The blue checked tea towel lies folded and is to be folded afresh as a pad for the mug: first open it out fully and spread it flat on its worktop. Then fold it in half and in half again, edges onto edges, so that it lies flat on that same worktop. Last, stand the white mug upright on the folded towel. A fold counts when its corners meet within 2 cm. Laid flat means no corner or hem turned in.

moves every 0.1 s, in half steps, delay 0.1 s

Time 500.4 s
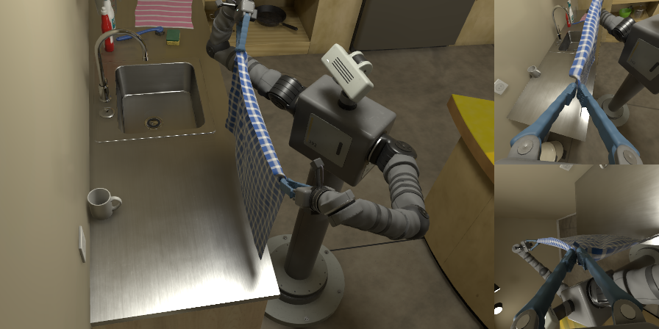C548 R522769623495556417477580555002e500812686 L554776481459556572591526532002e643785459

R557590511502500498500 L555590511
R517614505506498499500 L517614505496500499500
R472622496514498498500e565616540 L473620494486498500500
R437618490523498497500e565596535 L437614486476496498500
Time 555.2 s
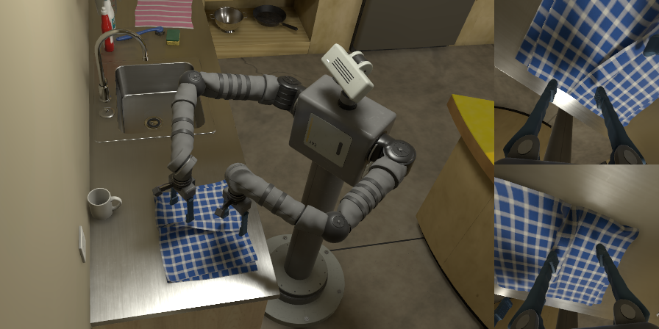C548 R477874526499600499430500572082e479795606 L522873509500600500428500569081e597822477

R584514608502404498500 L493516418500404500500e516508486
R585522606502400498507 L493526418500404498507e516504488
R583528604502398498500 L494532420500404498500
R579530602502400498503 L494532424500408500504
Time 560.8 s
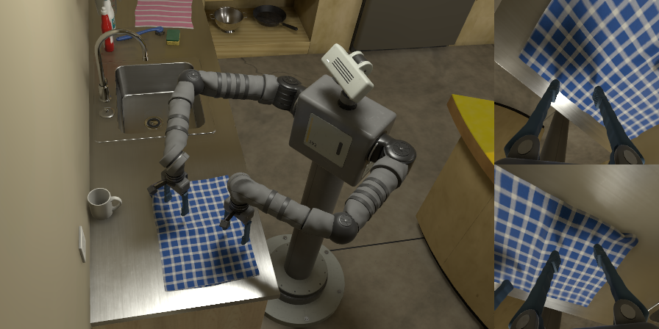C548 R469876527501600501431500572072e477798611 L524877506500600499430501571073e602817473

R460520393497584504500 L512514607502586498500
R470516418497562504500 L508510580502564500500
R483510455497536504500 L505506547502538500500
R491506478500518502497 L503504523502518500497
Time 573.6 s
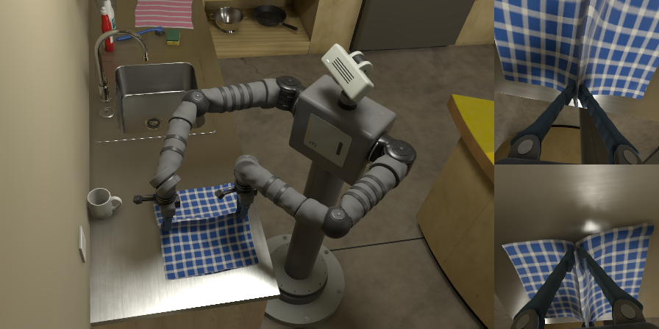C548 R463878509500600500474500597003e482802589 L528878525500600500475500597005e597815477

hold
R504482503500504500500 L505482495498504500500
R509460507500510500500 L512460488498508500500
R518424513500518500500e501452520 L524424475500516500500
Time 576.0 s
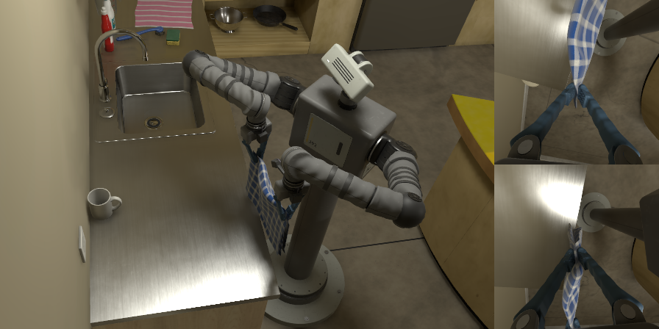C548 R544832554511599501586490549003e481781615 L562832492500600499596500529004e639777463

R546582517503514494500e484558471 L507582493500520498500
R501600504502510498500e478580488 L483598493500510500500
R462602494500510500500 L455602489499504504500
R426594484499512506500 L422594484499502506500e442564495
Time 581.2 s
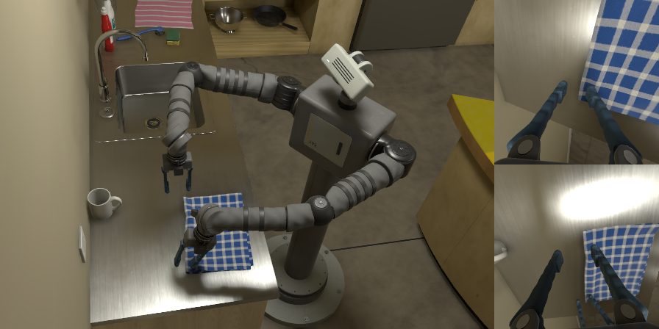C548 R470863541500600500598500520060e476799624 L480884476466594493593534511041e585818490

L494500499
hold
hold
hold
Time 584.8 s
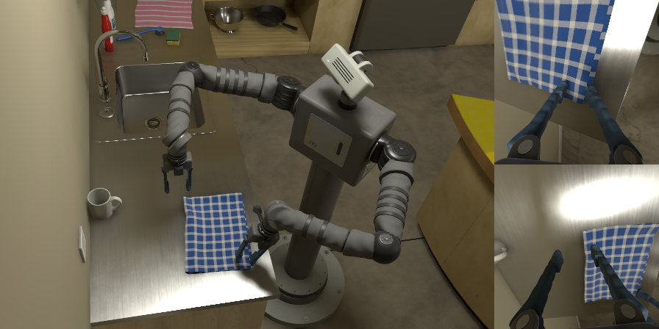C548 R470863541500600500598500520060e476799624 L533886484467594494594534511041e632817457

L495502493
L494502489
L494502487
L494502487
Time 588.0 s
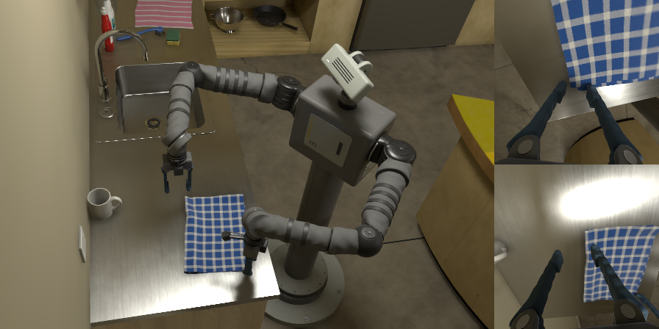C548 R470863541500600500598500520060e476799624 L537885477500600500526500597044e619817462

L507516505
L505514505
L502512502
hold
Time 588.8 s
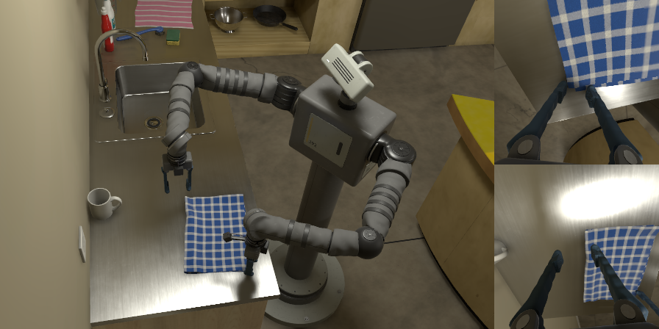C548 R470863541500600500598500520060e476799624 L538888478500600500526500597041e620818462

L500504498500500500497
L501504496500500500493
L499504494
L499504494500500500490
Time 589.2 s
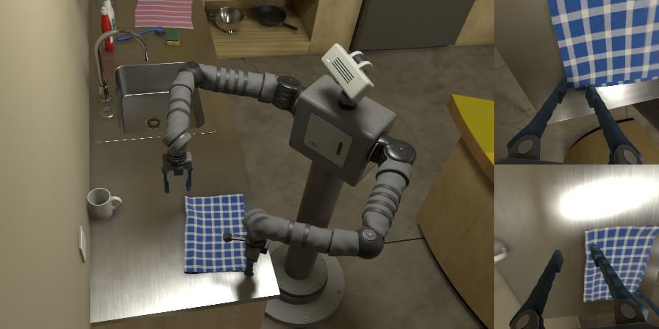C548 R470863541500600500598500520060e476799624 L538888478500600500526500597038e620818462

L499504494
L499504494500500500496
L499504494
L499502494
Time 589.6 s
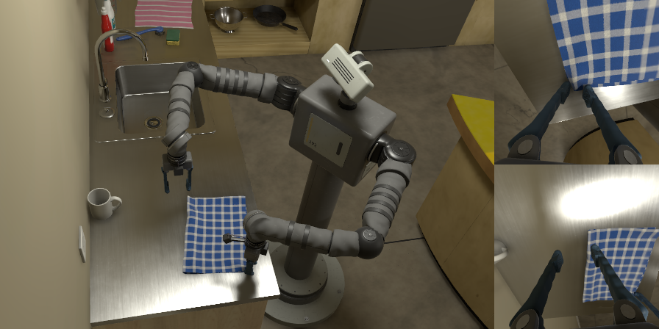C548 R470863541500600500598500520060e476799624 L538888477500600501526499597027e620819462

hold
hold
hold
L500500498498500500503
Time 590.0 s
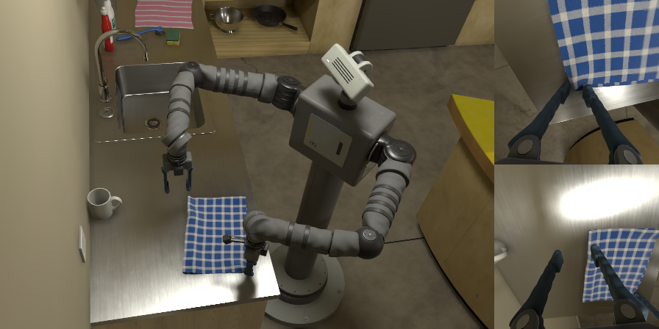C548 R470863541500600500598500520060e476799624 L538888476500600501526499597027e620818462

L501494496498500500507
L501486494
L506476491498500500513
L517468482
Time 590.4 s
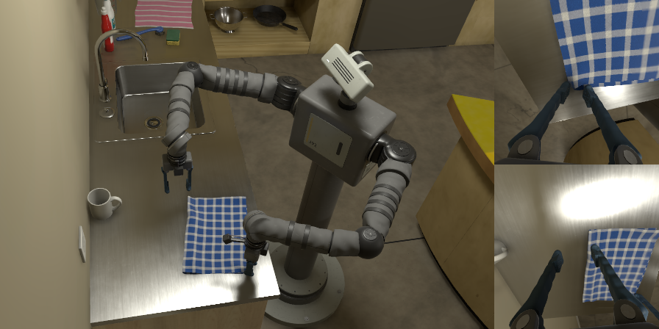C548 R470863541500600500598500520060e476799624 L538887476500600500526500597036e620818462

L529462470500500500503
L546460455500500500500
L556464442
L561472435
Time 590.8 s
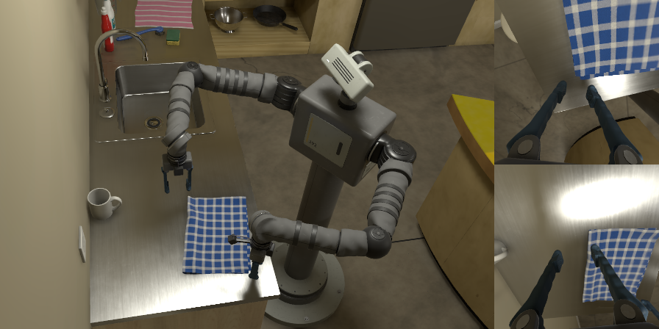C548 R470863541500600500598500520060e476799624 L544880469500600499526501597043e627813459

L559482432
L549490443
L537494457
L522498475
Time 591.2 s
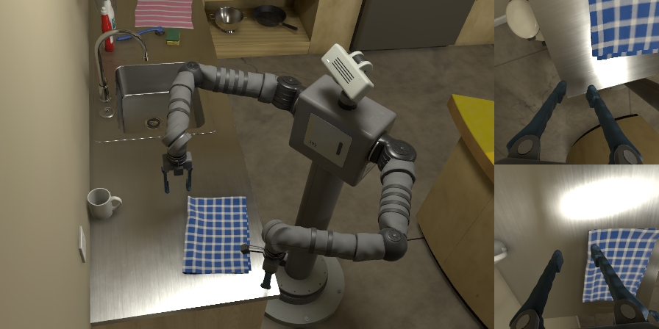C548 R470863541500600500598500520060e476799624 L552878460500600500526500597043e635811457

hold
hold
hold
hold
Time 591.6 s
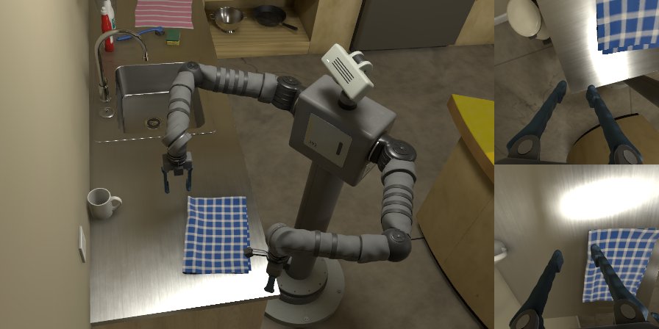C548 R470863541500600500598500520060e476799624 L554878458500600500526500597043e638811456

R486496498499488504504 L502492500500500500503
R472490496500474510514 L504484501500500500508
R447480492503450519500 L510468502
R429472489506430527524 L516458501500500500509
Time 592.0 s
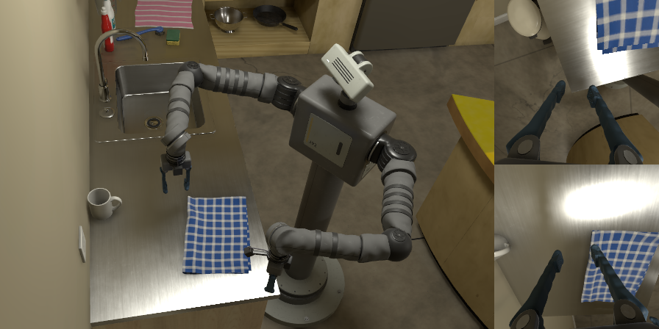C548 R467862540497600500596503528064e476798623 L554876458500600499526501597051e638810456

R413468488507414533500e507462493 L520448501
R405466487507408535509e508464501 L522444499500500500504
R397470486511406536500 L526444502
R387476482516408539508 L528444502500500498504e525474498
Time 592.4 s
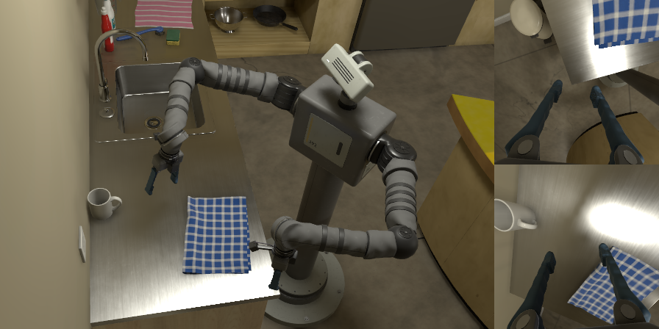C548 R451857538477597497566517573093e477792622 L558867458500600499526501596061e642804455

R377488481524410540500 L534444505
R368496479528412541507 L537442508502500498503
R363502481532414541500 L539442508
R367504481530418541503 L537444508
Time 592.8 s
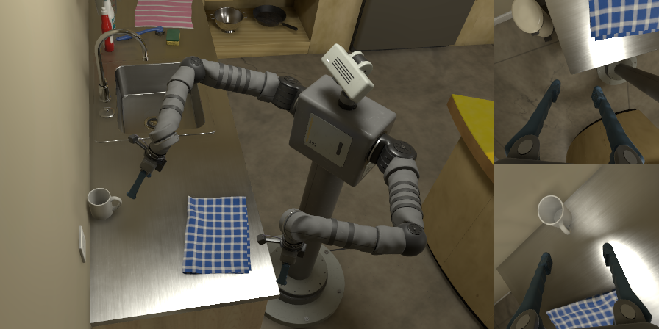C548 R433855535461592495524516596109e478790620 L563859459500600500526500596068e646801455

R389502485525430534500 L531456507500500500500
R417502487520448527500 L525466506
R453500493511470518500
R479502495505486509500 L508490501500500500503
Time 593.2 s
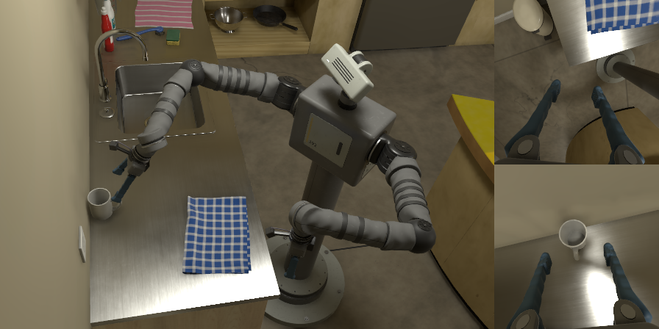C548 R415855533446584490483501598112e478792618 L569851460500600500526501596068e652796455

L502498500500500498503
L500500500500500498503
hold
R500500500
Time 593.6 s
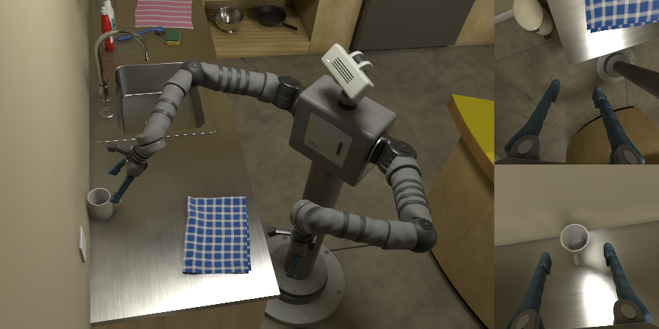C548 R414856533446583489481500598112e477792618 L569851460500600500526500596071e651796455

hold
hold
hold
hold
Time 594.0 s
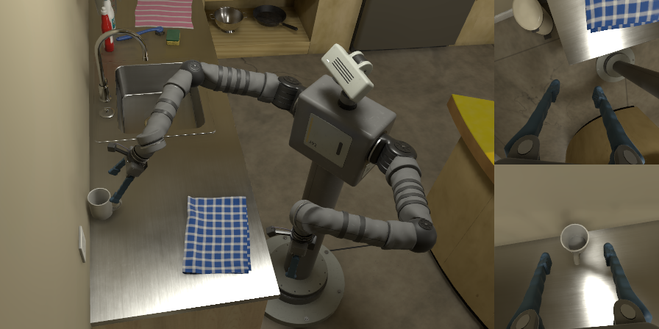C548 R414856533446583489481500598112e477792618 L569851460500600500526500596071e651796455

R494508499
R488516498
R479532495
R471544491
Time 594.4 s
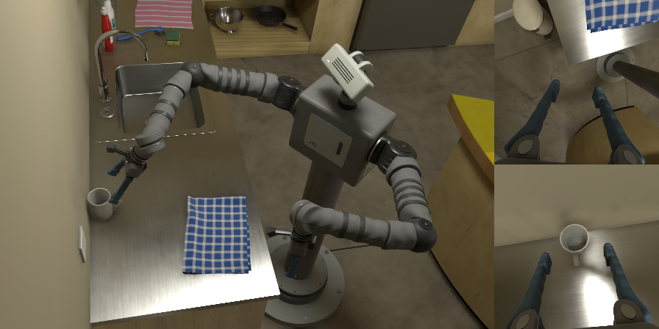C548 R413857533446583489481500598112e477793618 L569851460500600500526500596071e651796455

R465556490
R461560490500498502500
R461560492
R465556490
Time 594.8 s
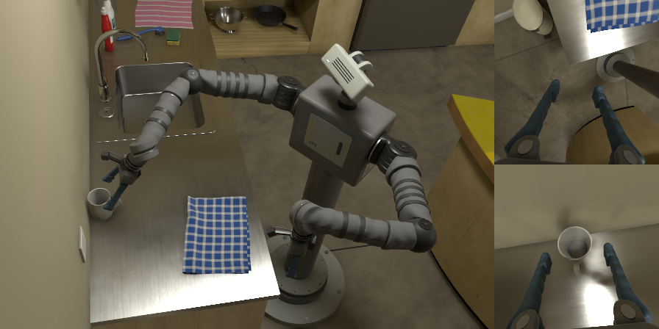C548 R407866531446583489480500598112e477798614 L569851460500600500526500596071e651796455

R469548491
R473542494
R478532497
R484524498
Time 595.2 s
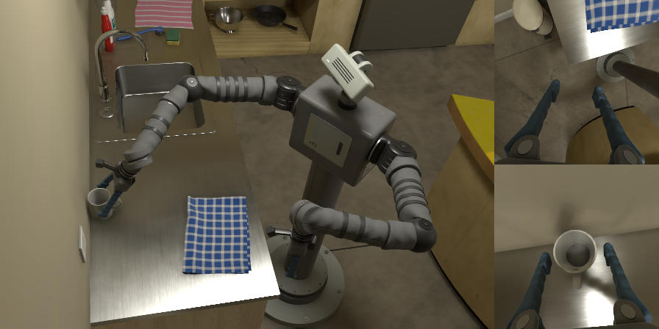C548 R402875530445583489480500598112e477804609 L569851460500600500526500596071e651796455

hold
R496506499
R498502500
R500500500500500500460
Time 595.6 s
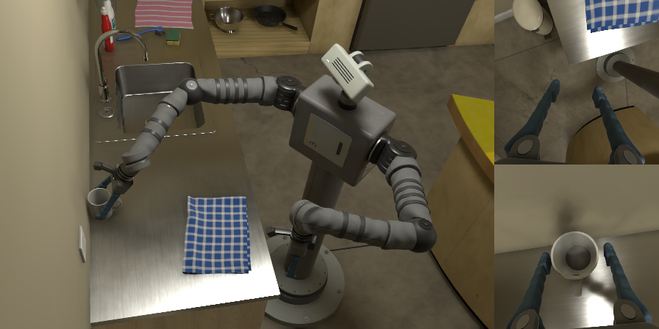C548 R400876530445583489480500598112e477805608 L569851460500600500526500596071e651796455

R500500500500500500460
R500500500500500500460
R500500500500500500460
R500500500500500500477
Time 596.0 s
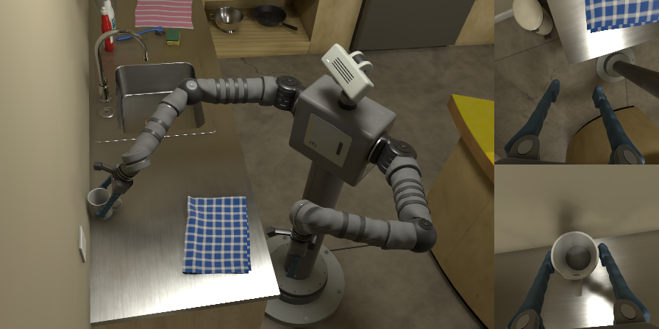C548 R400876529445583488480500598079e477806608 L569851460500600500526500596071e651796455

hold
hold
hold
hold
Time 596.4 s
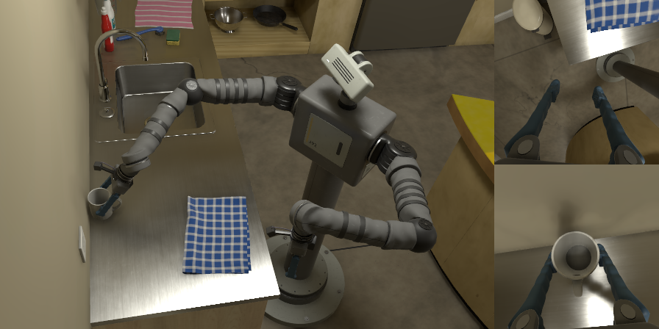C548 R400876529445583489480500598078e477806608 L569851460500600500526500596071e651796455

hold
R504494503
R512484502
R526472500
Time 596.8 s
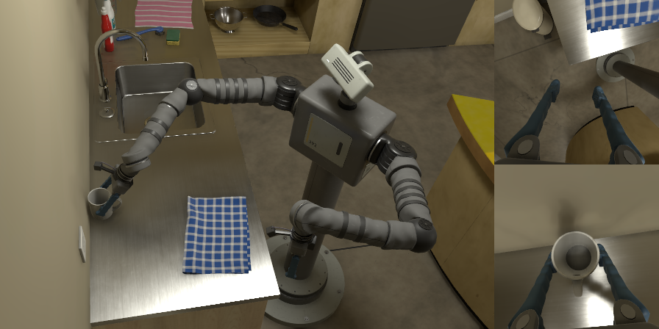C548 R401876530445583489480500598078e477805609 L569851460501600500526500596071e651796455

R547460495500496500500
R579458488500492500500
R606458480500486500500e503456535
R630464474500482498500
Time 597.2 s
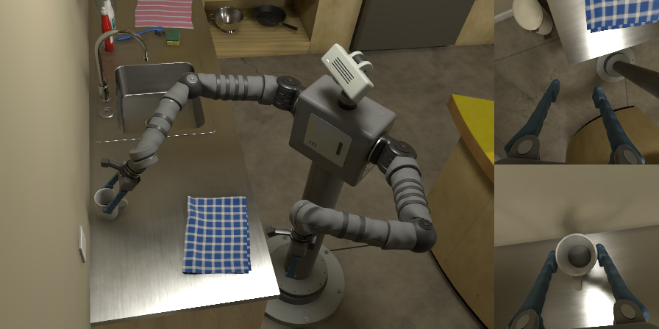C548 R409870529445583487477500597080e476802612 L569851460500600500526500596071e651796455

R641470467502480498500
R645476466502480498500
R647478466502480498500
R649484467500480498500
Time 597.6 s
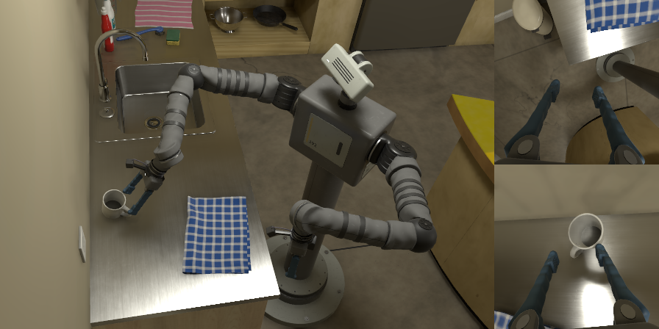C548 R435864523447582481466500594079e477794617 L569851460501600500526500596071e651796455

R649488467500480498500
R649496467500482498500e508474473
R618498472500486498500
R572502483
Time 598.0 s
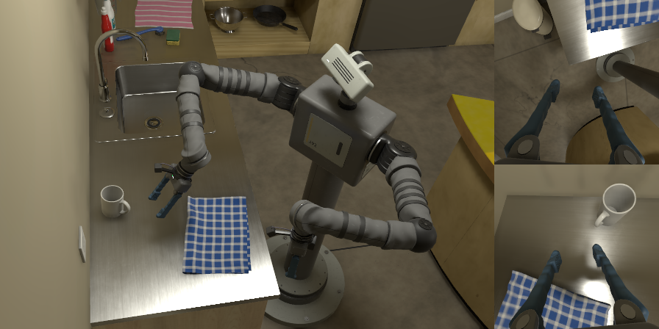C548 R459863517449582475456500590068e478790614 L569851460501600500526500596071e651796455

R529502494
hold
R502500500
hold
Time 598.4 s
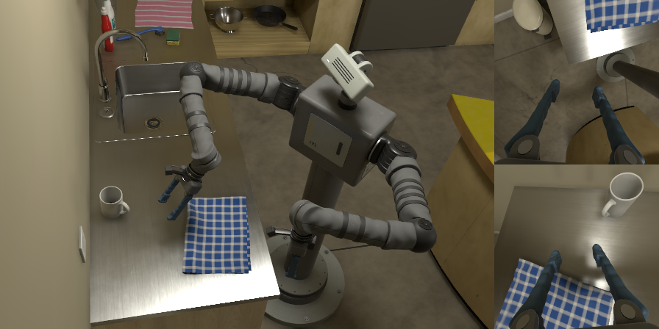C548 R462863516450583475455500589068e479790612 L569851460500600500526500596071e651796455

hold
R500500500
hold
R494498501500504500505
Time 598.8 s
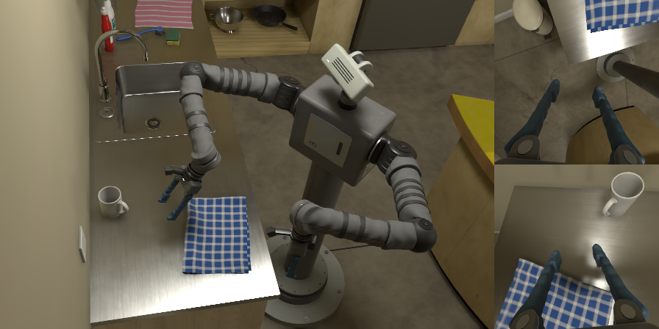C548 R462863516450583475455500589068e479790613 L569851460500600500526500596071e651796455

R481496507500510500500
R455492515500520498518
R427488527501534496500
R401484535501546494519
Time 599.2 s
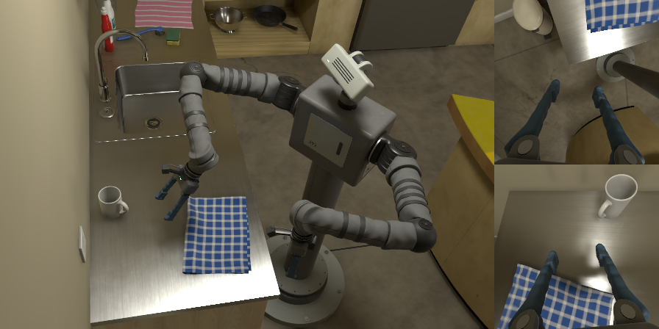C548 R456862518449584479463501593086e479790613 L569851460500600500526500596071e651796455

R388480541501554492500
R384480543503554492510
R384482543503552494500
R389490539503542496500
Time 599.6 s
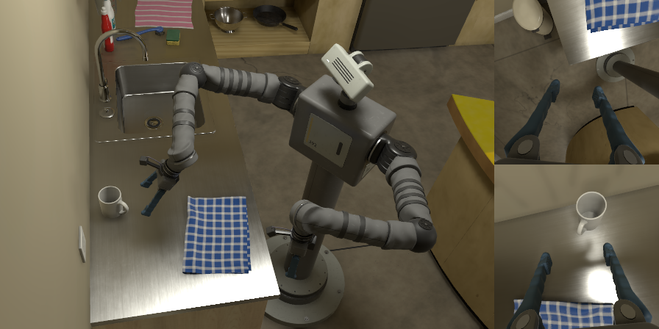C548 R438859525449586496493500600110e479789610 L569851460500600500526500596071e651796455

R399500535500528498500
R414508529500516500500
R433512524
R455510515500502502503
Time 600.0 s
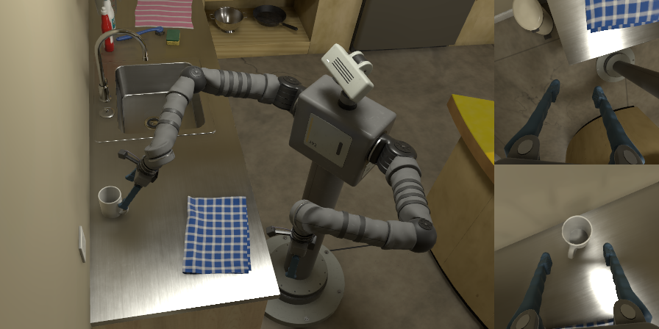C548 R423859531451587503506500600110e479792608 L569851460500600500526500596071e651796455

R476506508500500502503
R491502503500500502503
R498498500500500500503
R500500500500500500503
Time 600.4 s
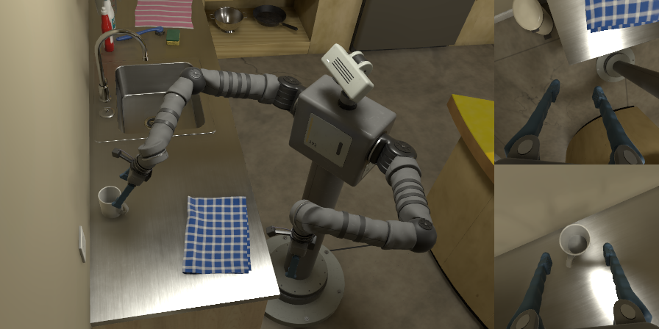C548 R420860532450587503506500600112e479793608 L569851460500600500526500596071e651796455

hold
R500500500
hold
hold
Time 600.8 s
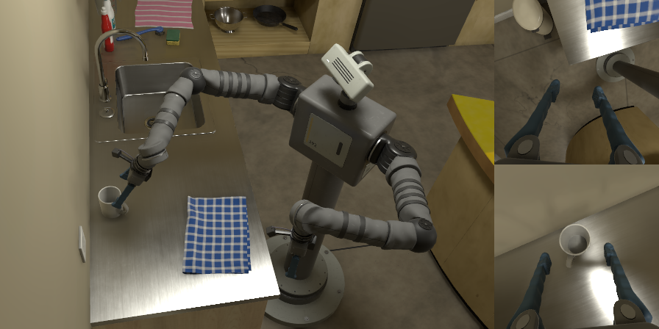C548 R420860532450587503506500600113e479793608 L569851460500600500526500596071e651796455

R494508499
R488518500
R478536501
R469550501
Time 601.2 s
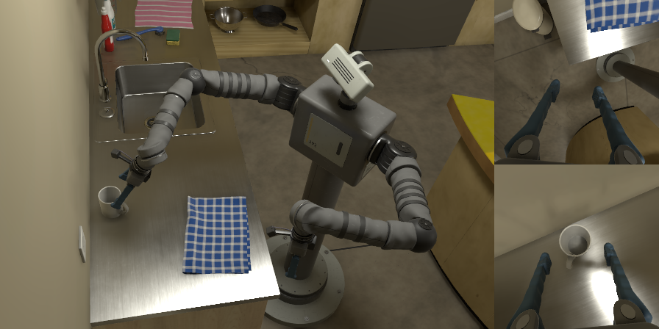C548 R418862532450587503506500600113e478794608 L569851460500600500526500596071e651796455

R463560502
R461560502
R465556503
R469548501
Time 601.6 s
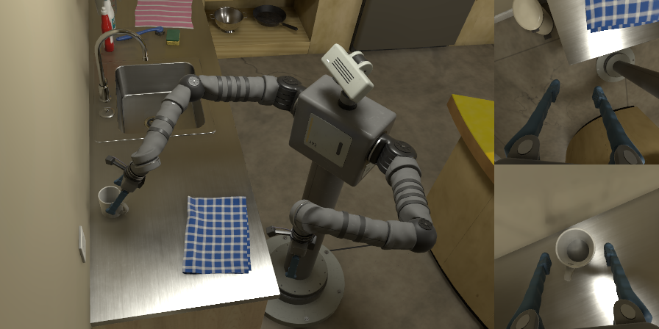C548 R413871532450587503506500600113e478799606 L569851460500600500526500596071e651796455

R478538501
R484526499
R492516501
hold
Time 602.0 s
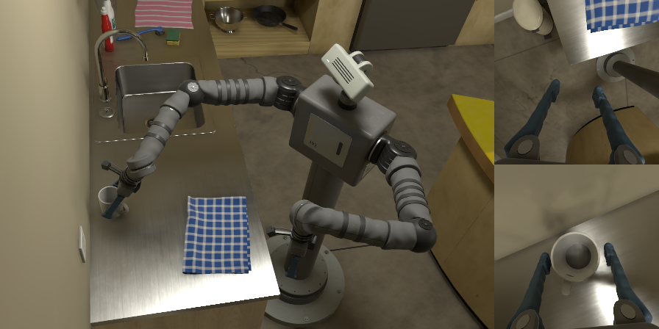C548 R409877532450587503506500600113e478804603 L569851460500600500526500596071e651796455

hold
R500500500500500500460
R500500500500500500460
R500500500500500500460
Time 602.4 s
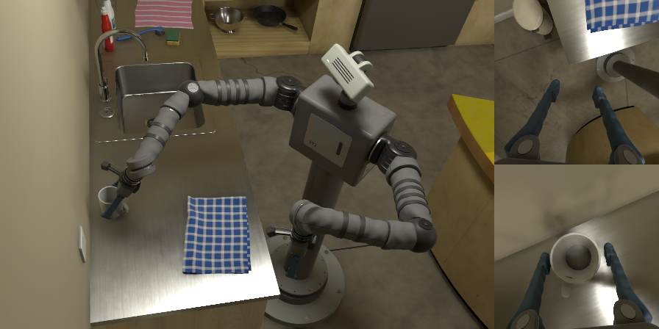C548 R409878532450587503506500600113e478804603 L569851460500600500526500596071e651796455

hold
R500500500500500500463
hold
hold
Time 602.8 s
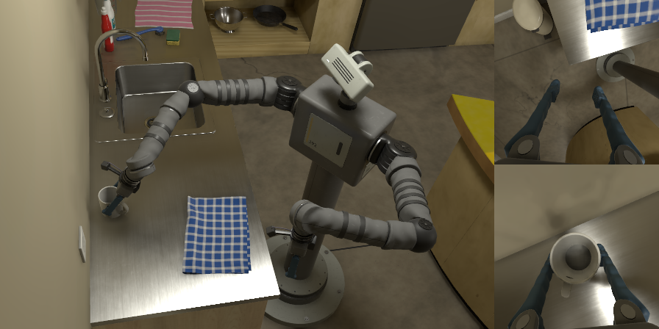C548 R409878532450587503506500600078e478804603 L569851460500600500526500596071e651796455

hold
hold
hold
R502496500
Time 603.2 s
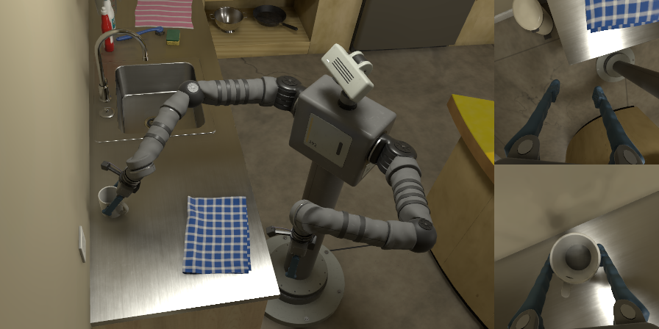C548 R409878532450587503506500600078e478804603 L569851460500600500526500596071e651796455

R502490500
R504482501
R504472501
R504472501
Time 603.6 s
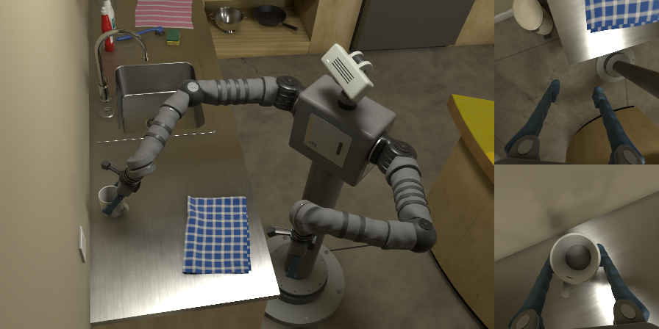C548 R409876532450587503506500600078e478804604 L569851460500600500526500596071e651796455

R504476501
R504486501
hold
hold
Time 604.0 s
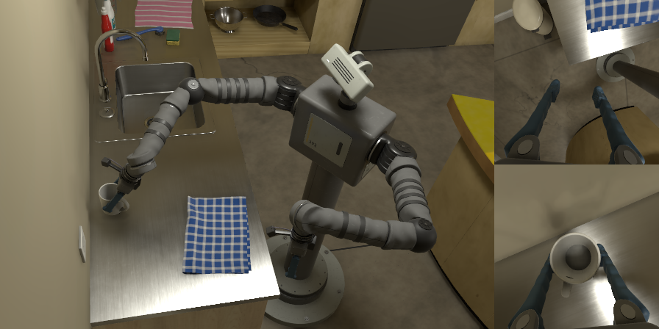C548 R410873532450587503506500600078e478802604 L569851460500600500526500596071e651796455

hold
R515494494500496500500
R534490491500492500500e500482510
R563486484500488500500
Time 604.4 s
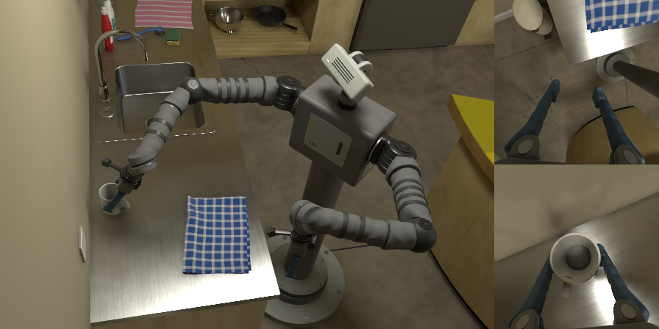C548 R411873532450587503505500600078e478801605 L569851460501600500526500596071e651796455

R586482479500484500500
R603480476500480500500
R611478475500478500500
R614478473500476498500
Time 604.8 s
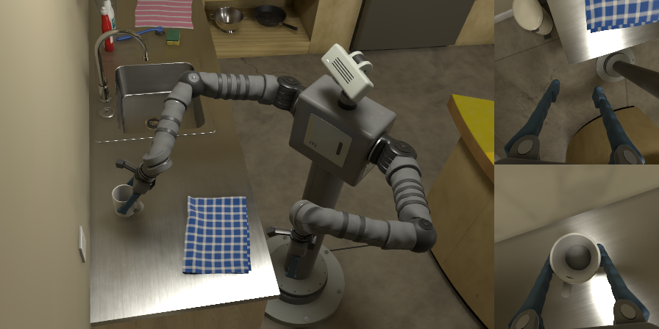C548 R427869528449586497494500600078e478796610 L569851460500600500526500596071e651796455

R614480473500476498500
R616480472500476498500
R618484472500478498500
R620488468500478500500
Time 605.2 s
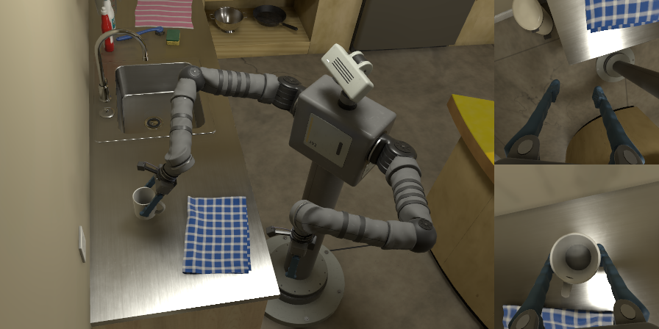C548 R443867524450586491482500598078e478793611 L569851460501600500526500596071e651796455

R622494469502478498500e510478477
R625498467500478498500e511480469
R625498467500478498500
R627500465500478500500
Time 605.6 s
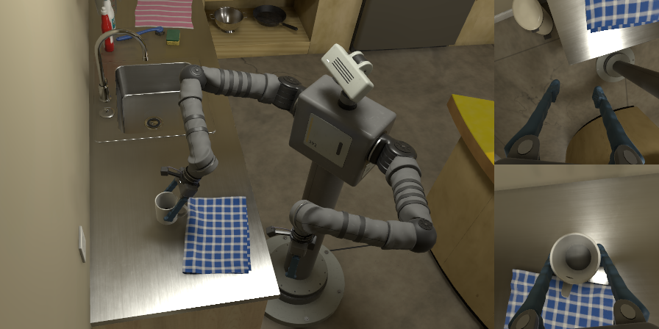C548 R466866518452586484469500595078e480789607 L569851460501600500526500596071e651796455

R627500465500478500500
R627500465500478500500
R625502467500478498500
R622504469500478498500
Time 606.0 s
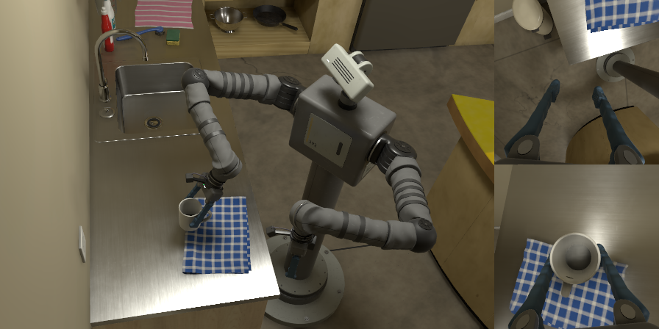C548 R484866513454586479458500591078e481788601 L569851460501600500526500596071e651796455

R614508471500480498500
R596518481500484498500
R575528489
R553538498
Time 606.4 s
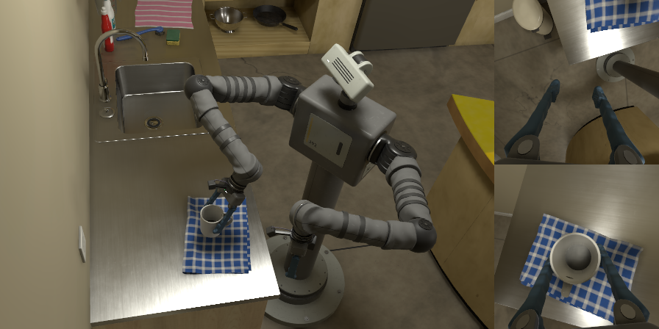C548 R504869508457586474448500586078e485788590 L569851460501600500526500596071e651796455

R538542502500498500500e509514471
R524538504
R514530504
R506522503
